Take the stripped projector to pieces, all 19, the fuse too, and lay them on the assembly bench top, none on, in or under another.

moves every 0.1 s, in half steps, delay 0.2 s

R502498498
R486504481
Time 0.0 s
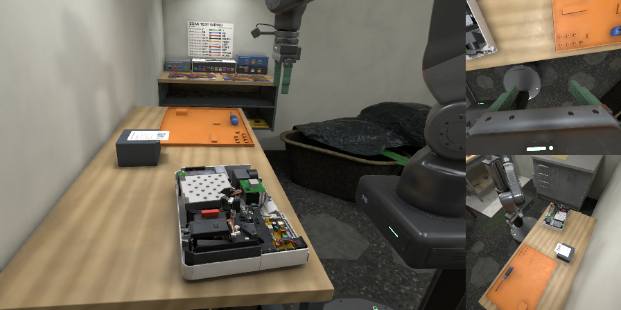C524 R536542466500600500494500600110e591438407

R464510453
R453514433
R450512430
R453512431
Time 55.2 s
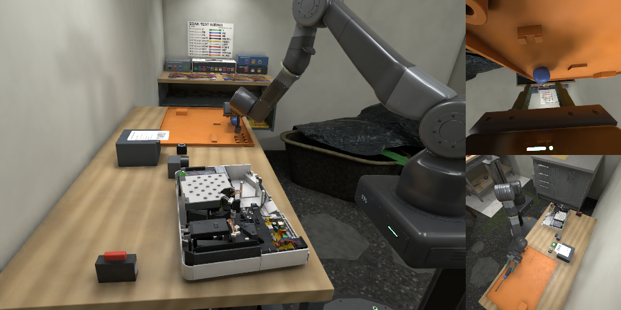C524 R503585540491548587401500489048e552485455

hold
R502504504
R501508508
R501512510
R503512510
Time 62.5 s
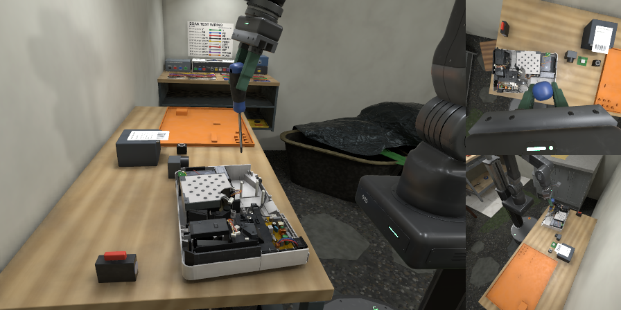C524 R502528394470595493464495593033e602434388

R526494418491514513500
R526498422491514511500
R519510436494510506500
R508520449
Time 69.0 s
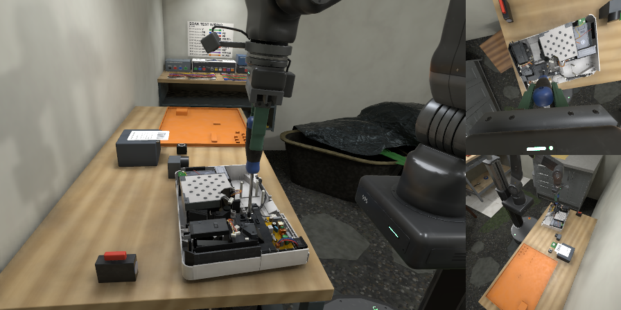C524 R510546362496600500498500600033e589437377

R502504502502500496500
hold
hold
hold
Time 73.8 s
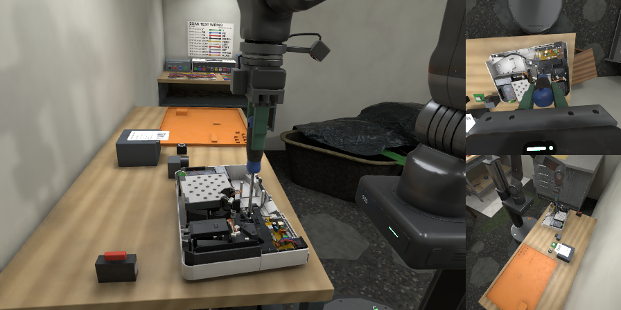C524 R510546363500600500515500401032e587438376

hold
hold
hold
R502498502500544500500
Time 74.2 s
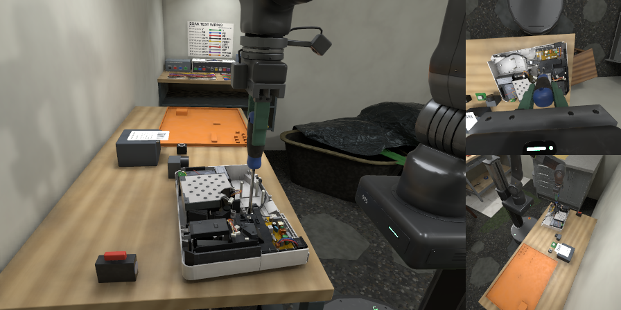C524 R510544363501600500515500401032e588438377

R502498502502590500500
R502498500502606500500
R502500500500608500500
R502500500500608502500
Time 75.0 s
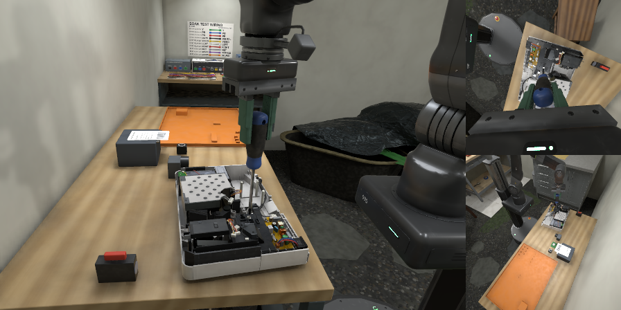C524 R510544362501600501411501455032e588438377

R502498502500608502500
R502498500500608500500
R502498500500608500500
R502498502502608500500
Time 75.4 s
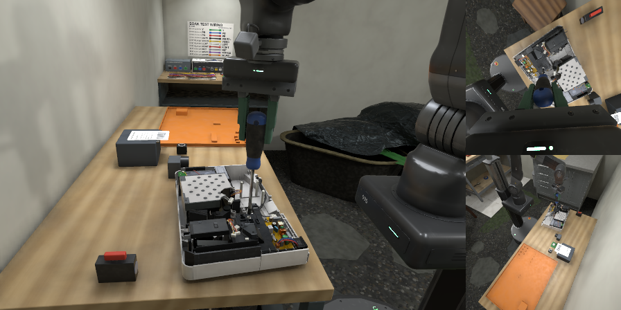C524 R510544362500600500406500535032e588438377

R502498502502608500500
R500498502500606500500
R500498502500606502500
R502498502500608502500
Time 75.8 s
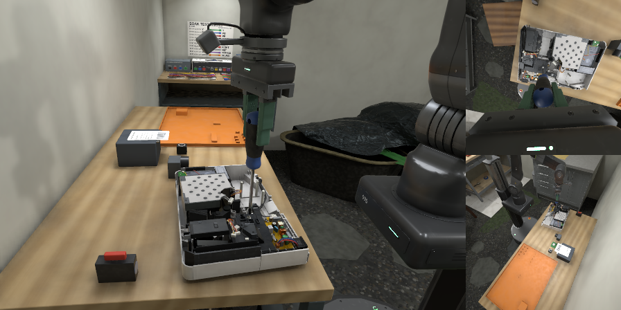C524 R510544362501600501461499592032e588438377

R504498502500608500500
R502498502500608500500
R500498500500608502500
R500498500502608502500
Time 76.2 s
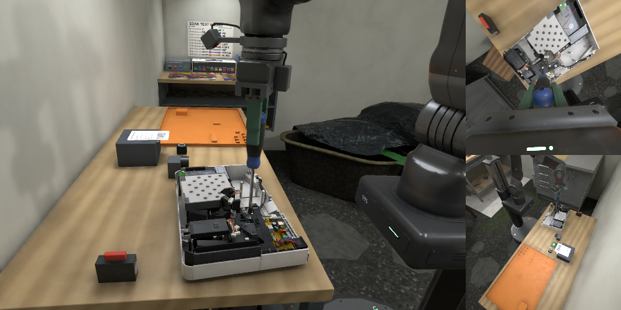C524 R510544363501600501541499591032e588438377

R502498500502608500500
R502500500500608500500
R500500502500600502500
R500498502500562502500
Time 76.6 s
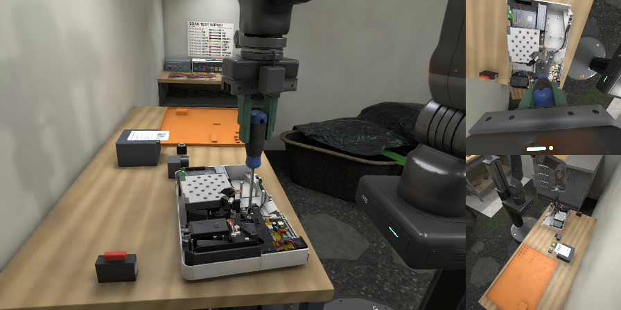C524 R510544363501600501595499532032e588438377

R502498500
hold
R502498502500500500500
R502500502
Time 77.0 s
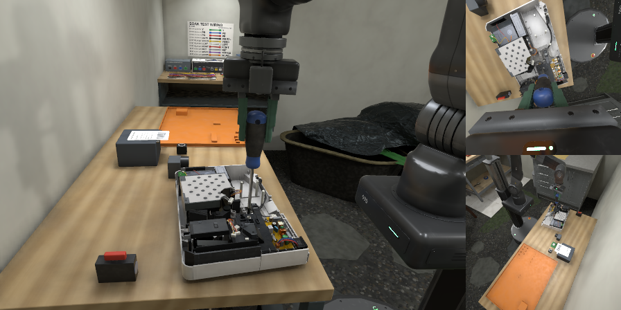C524 R510544363501600501600499495032e588438377

R502504502
R502510500
R504510500
R504508502
hold
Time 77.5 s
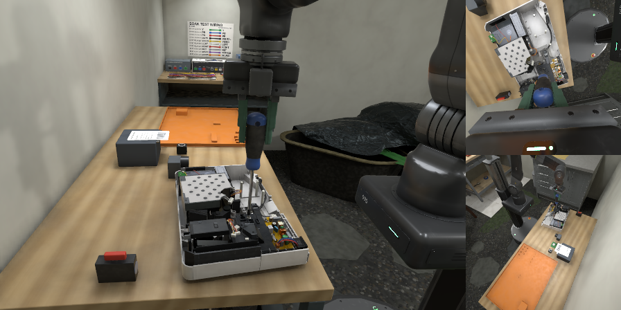C524 R510545363501600501600499495032e587438376

hold
hold
R502502502
R502504502502494500500
R502504502502456498500
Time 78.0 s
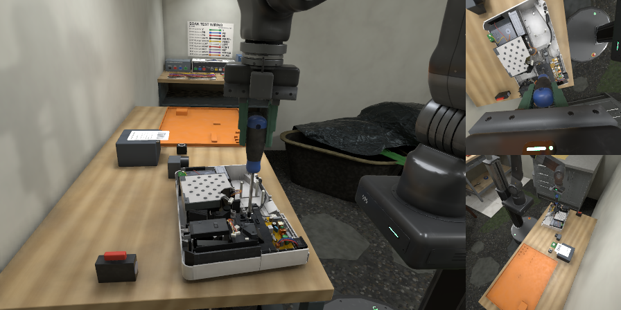C524 R510546363500600500600500495032e587438377

R500504502502414498500
R502504502502394498500
R502504502500392500500
R502504504500392500500
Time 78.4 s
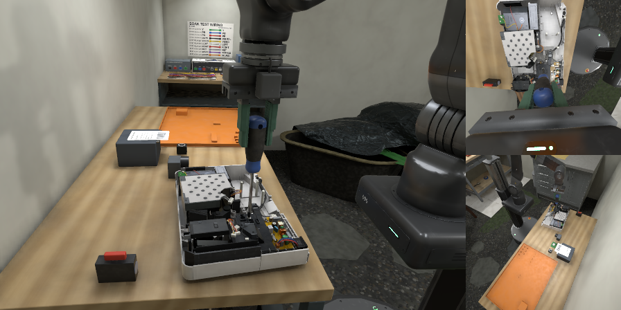C524 R510546363501600500593499537032e587438376

R500504502500390498500
R502504502502390498500
R502504502502392500500
R502504502500392500500
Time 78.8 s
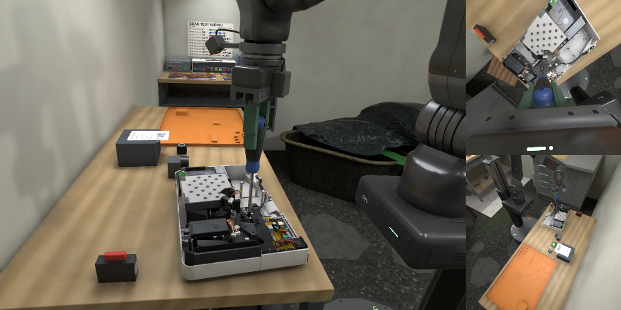C524 R510546363501600500536500593032e587438376

R502504502500390498500
R502504502502390498500
R502502502502392500500
R502502502500392500500
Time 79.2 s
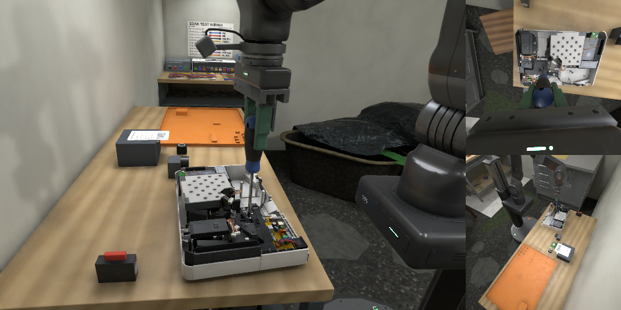C524 R510546363501600500456500590032e587438376

R502502504500390498500
R502502502502390498500
R502502502502392500500
R502502502502392500500
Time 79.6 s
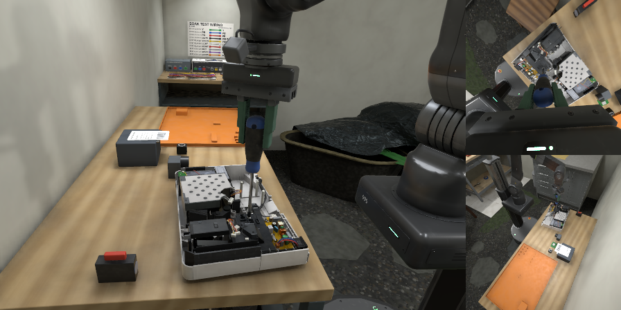C524 R510546363501600500404501530032e587438377

R502502504502390498500
R502502502502390498500
R504504502502390500500
R504504502500390500500
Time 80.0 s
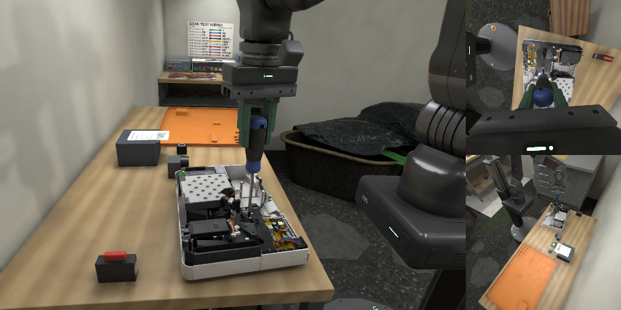C524 R510546363501600500413500450032e587438376

R502504504500392498500
R502504502502392498500
R502504502502398498500
R502504502502436500500
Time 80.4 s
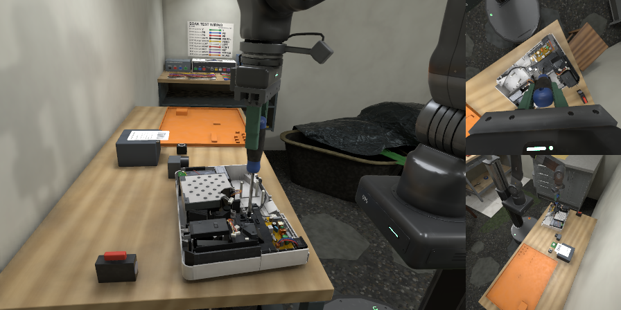C524 R510546363500600500477500403032e587438377

hold
R502504504502496500500
hold
hold
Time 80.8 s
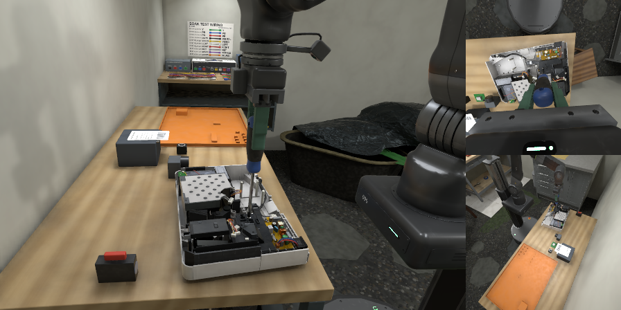C524 R510546363500600500515500401032e587438376

R502500502
R502496504
R502490504
R502486504
hold
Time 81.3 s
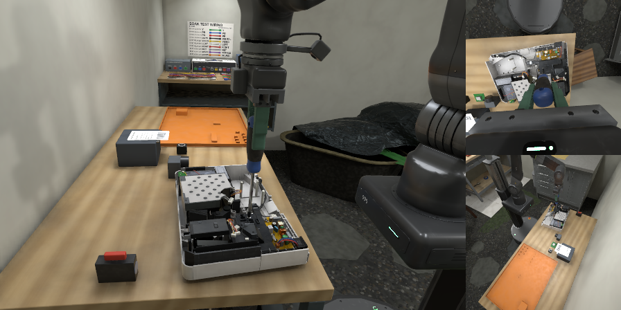C524 R510546363500600500515500401032e587438377

R502496500
hold
hold
R502498498
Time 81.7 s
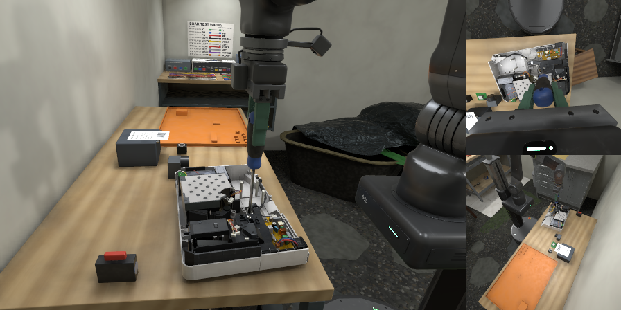C524 R510544363501600501515501401032e588438377

R502498496500506500500
R502498496500544500500
R502500498500586500500
R502500500500604500500
R502498502500608500500
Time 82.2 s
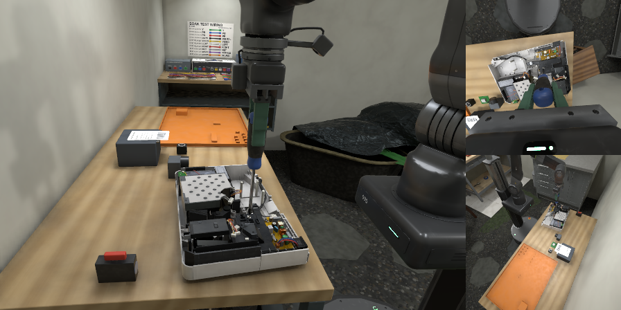C524 R510544362501600501509501400032e588438377

R500498502502608502500
R500498500502606502500
R500498500500606500500
R502498502500608500500
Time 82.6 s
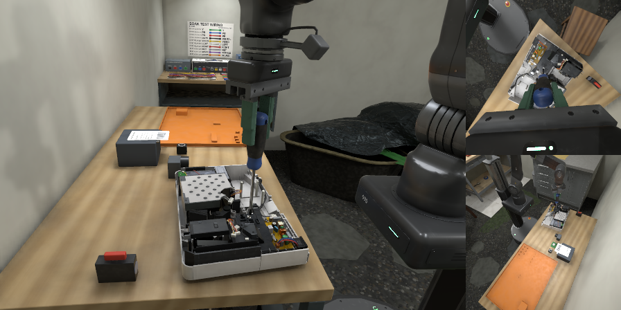C524 R510544362501600501428501430032e588438376

R502498502502608500500
R502498500502608500500
R500498500500608502500
R500498500500608502500
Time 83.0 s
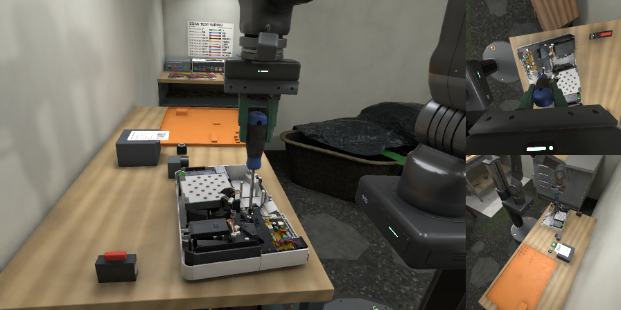C524 R510544362501600501400501504032e588438376

R502498500500608500500
R502500500500608500500
R502500500502608502500
R502500502502606500500
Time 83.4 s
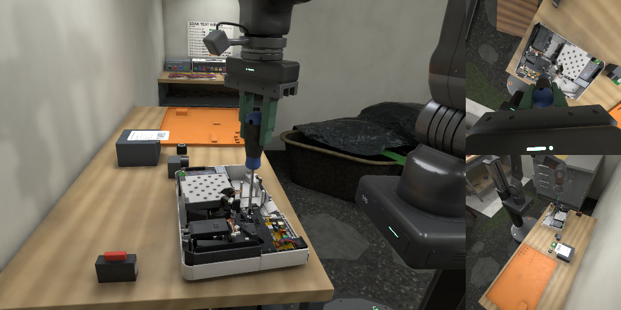C524 R510544362501600501428500569032e588438376

R502500502500606500500
R500500502500608502500
R502498500500608502500
R502498500500608502500
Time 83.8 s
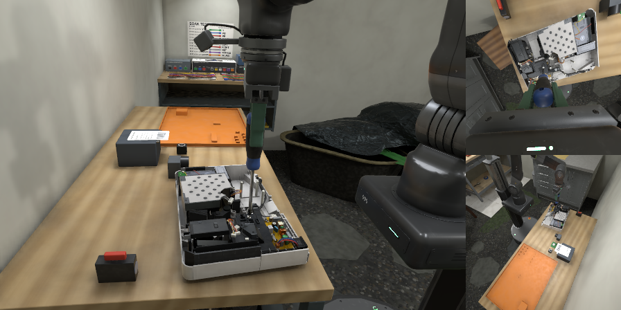C524 R510544362501600501511499599032e587438376

R502498500500608500500
R500498502500608500500
R500498502502608500500
R502498502502600502500
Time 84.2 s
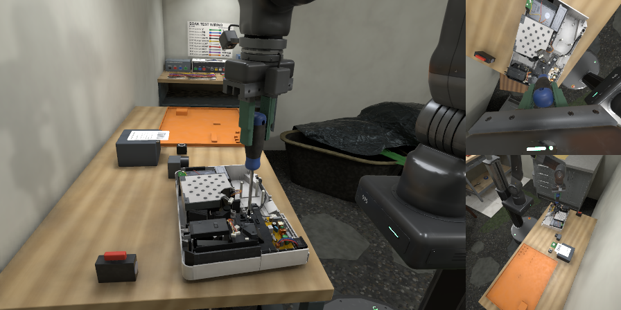C524 R510544362501600500580499559032e587438376

R502498500500562502500
hold
hold
R502498502500500500500
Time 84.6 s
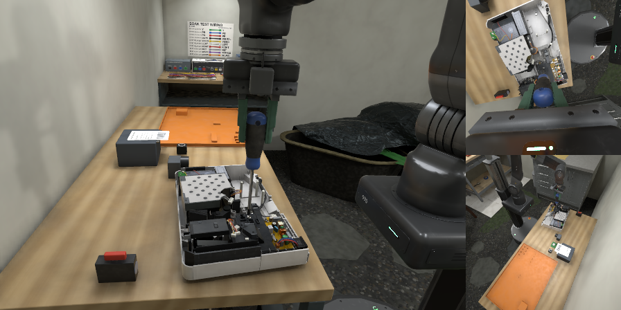C524 R510544362501600501600499499032e587438376

hold
R502500502
R504502504
R504504504
R504506504
R504508502
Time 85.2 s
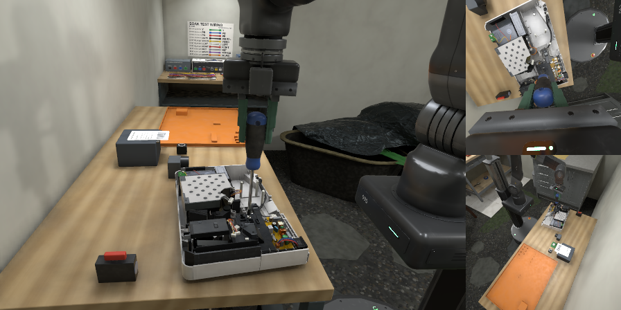C524 R510544362501600501600499495032e587438376

R504508500500494500500
R504506500502456498500
R504506500500414498500
R502504502500396498500
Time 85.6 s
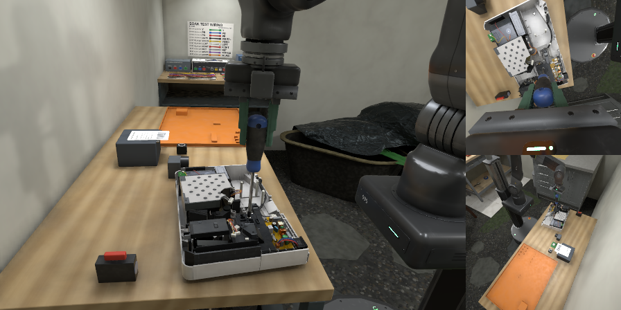C524 R510546362500600500600500497032e587438376

R502504502500392498500
R502504500500390498500
R502504500500390498500
R502504502500392498500
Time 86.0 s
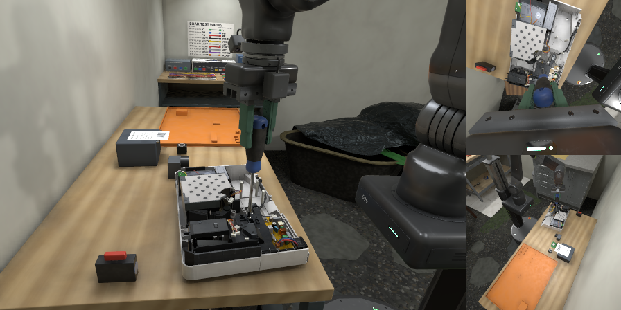C524 R510546362500600500577500563032e587438376

R502504502500392498500
R502504502500392498500
R502504500500392498500
R502504500502392498500
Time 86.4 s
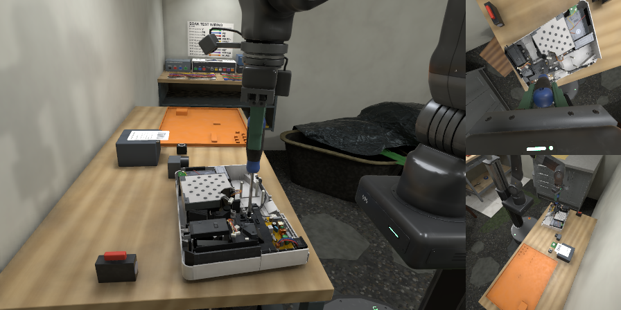C524 R510546362500600500506500600032e587438376

R504504500502390498500
R504504502500390498500
R504504502500392498500
R502504502500392496500
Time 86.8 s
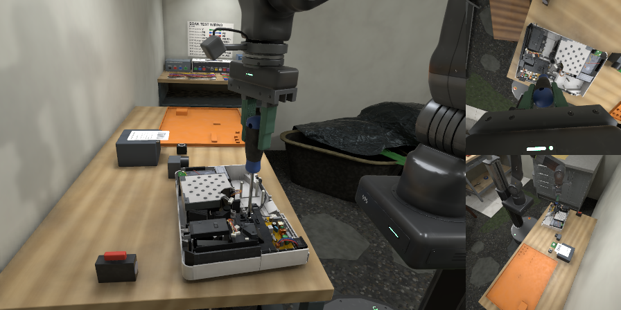C524 R510546362500600501431499573032e587438376

R502504500502392496500
R502504500502392498500
R504506500500390498500
R504506502500390498500
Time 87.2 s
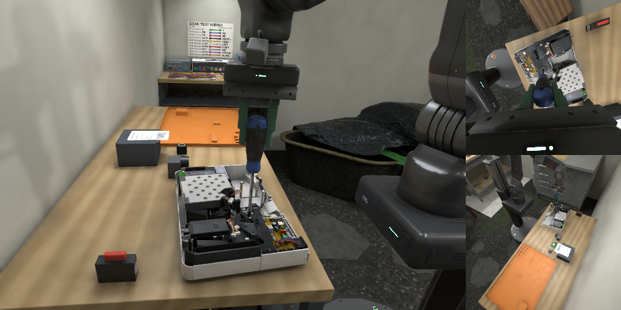C524 R510546362500600500400500500032e587438376

R504506502500392498500
R502504502500392498500
R502504502500392498500
R502504502500390498500
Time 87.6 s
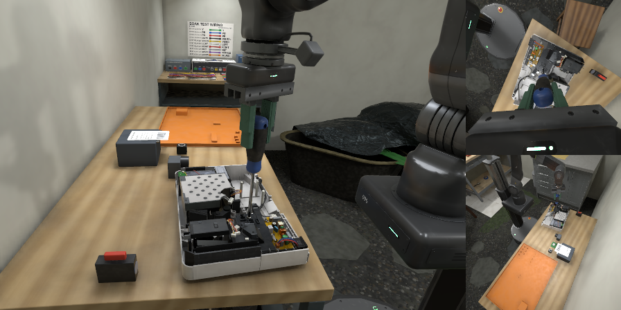C524 R510546362500600500432500426032e587438376

R502504500500398498500
R502504500502438498500
R502504500500478498500
hold
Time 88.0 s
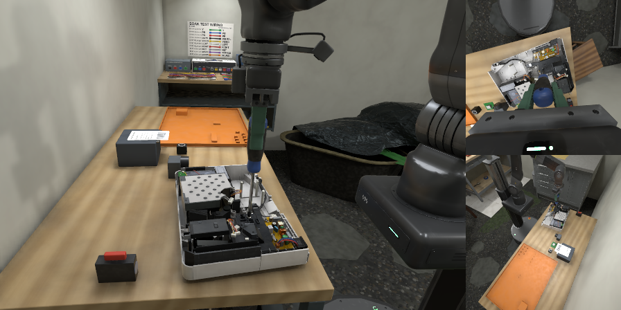C524 R510546362500600500506500400032e587438376

R504504502
hold
R502498502
R502492502
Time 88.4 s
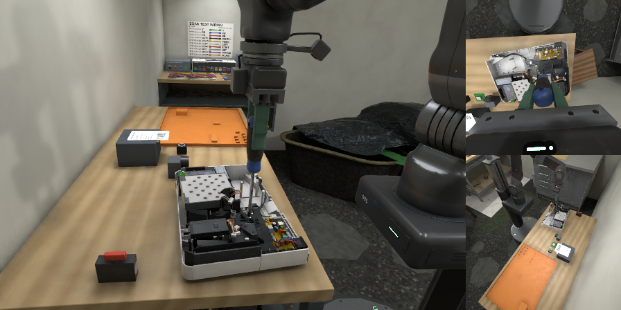C524 R510546362500600500515500401032e587438376

R502488502
R502490500502508500500
R502494500502544500500
R502496500500584500500
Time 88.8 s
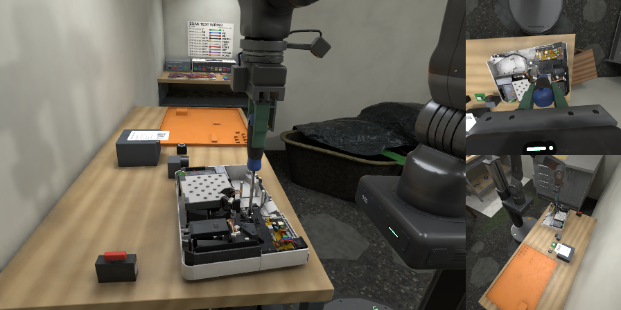C524 R510545363501600500515500401032e588438377

R502498500500604502500
R502500500502608502500
R502500500502608500500
R502498500500608500500
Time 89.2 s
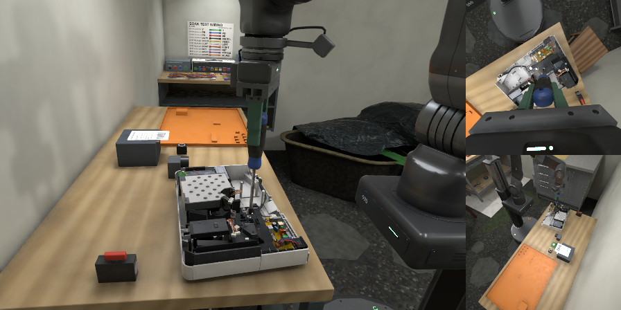C524 R510544362501600500472501404032e588438377

R502498500500606502500
R502498502502606502500
R502498502502608500500
R502500502500608500500
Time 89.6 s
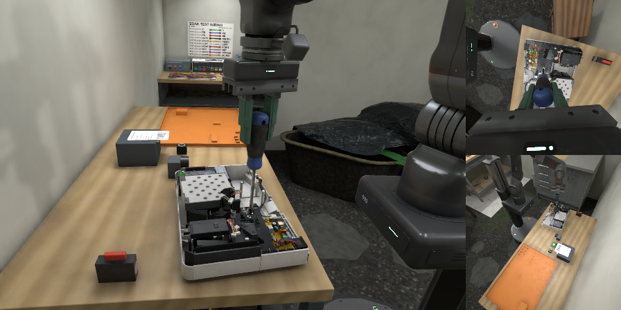C524 R511544362501600500407501464032e588438377

R500500502500608502500
R500498502500608502500
R502498502500608500500
R502500502500608500500
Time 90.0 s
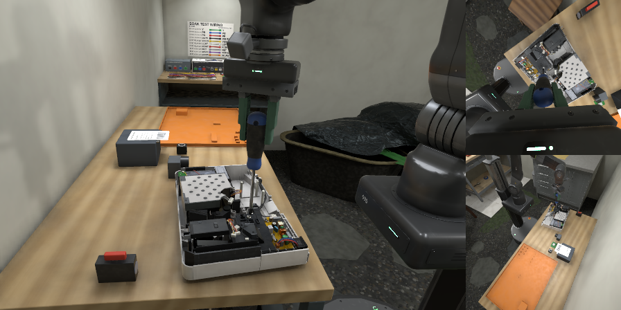C524 R510544362501600501410500544032e588438377

R502500500502608500500
R502498500502606500500
R500498500500606502500
R500498500500608502500
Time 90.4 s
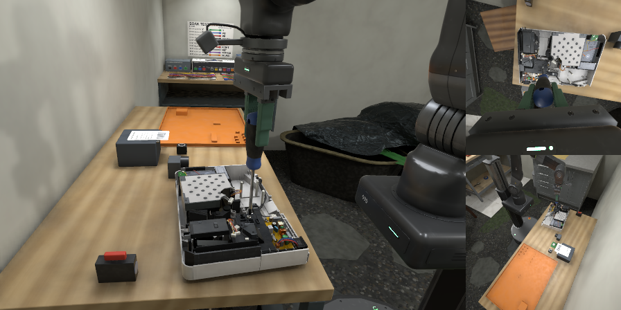C524 R510544362501600501471499596032e588438377

R502498500500608500500
R502498502500608500500
R502500502500608502500
R502500500500608502500
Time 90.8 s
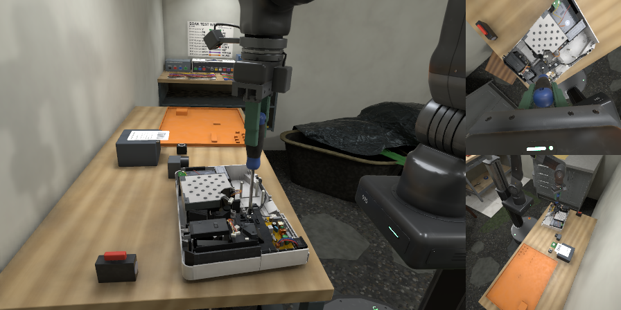C524 R510544362501600501550499587032e588438376

R504498500502608500500
R504498500502600500500
R502500500500562502500
hold
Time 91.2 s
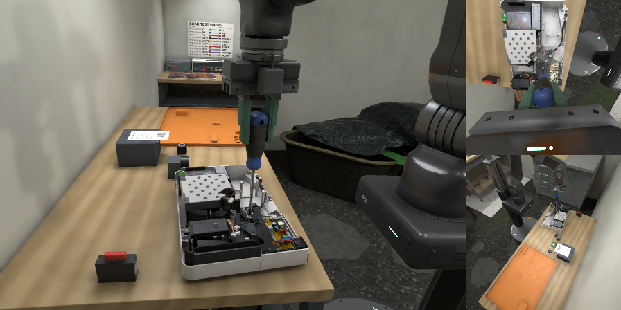C524 R510544362501600500595499532032e588438376

R502498502500504500500
hold
hold
R500500502
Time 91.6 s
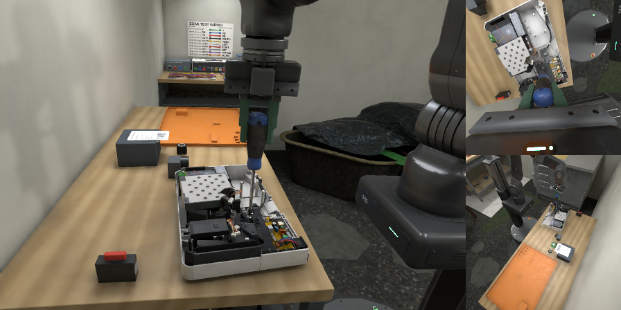C524 R510544362501600501600499495032e588438377

R500502502
R500504502
R500504504
R500506502
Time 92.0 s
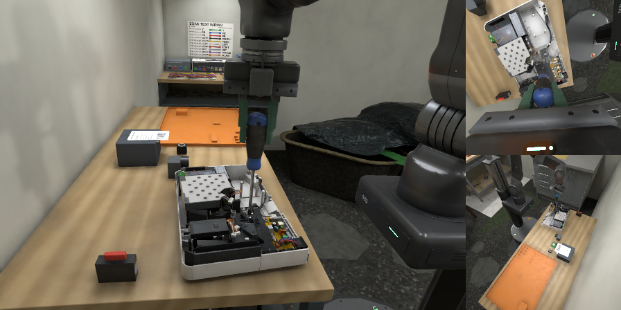C524 R510545362501600501600499494032e588438376

R502508502500492500500
R502506502500454500500
R502508502500414500500
R500506502502396500500
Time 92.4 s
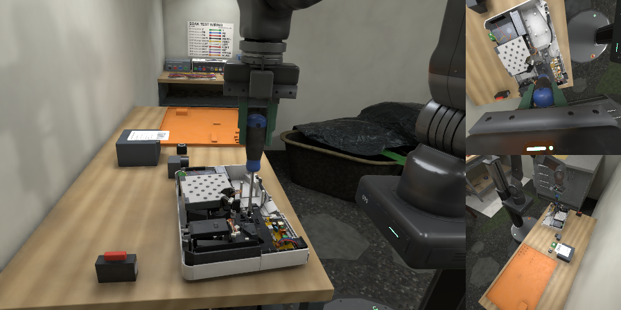C524 R510546363501600500600499497032e587438376

R500504502502392498500
R500504502500392498500
R502504502500392500500
R502504502500392500500
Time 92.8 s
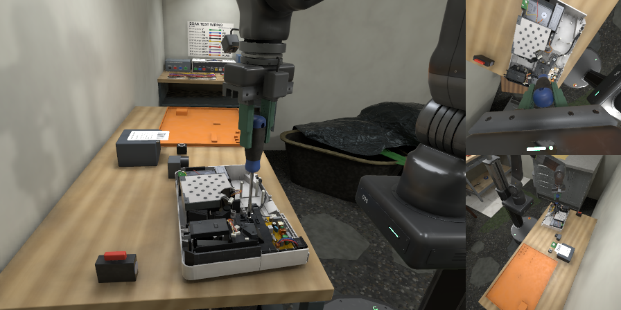C524 R510546363501600500570499571032e587438376

R502502502500390500500
R500502500502390498500
R502502500502392500500
R502502502500392500500
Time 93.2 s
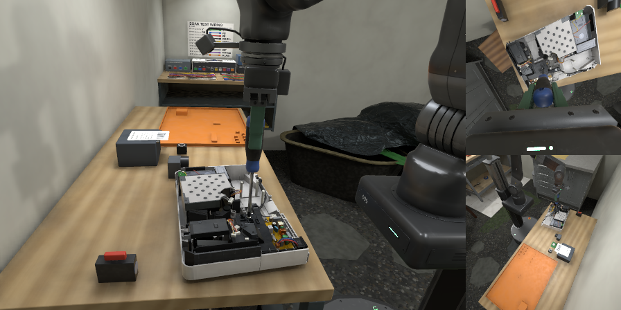C524 R510546363500600500506500600032e587438376

R502502502500392500500
R502502500500392498500
R502502500500390498500
R502502500500390500500
